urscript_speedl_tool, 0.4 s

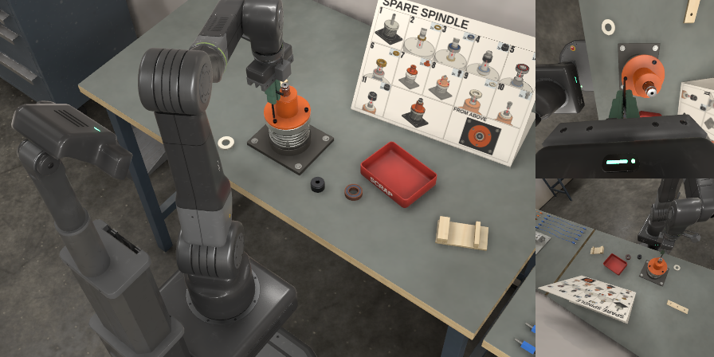R -85 1141 1138, 0 100 0, 58 0 82, 4. Base. Camera 1349, -7 78 62, 100 9 0

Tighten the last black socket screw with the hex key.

speedl(in_tool([-0.031, -0.012, -0.036, 0.00, 0.00, -1.79]), a=5)
rq_move(255)
set_base([0.000, 0.000, 0.000])
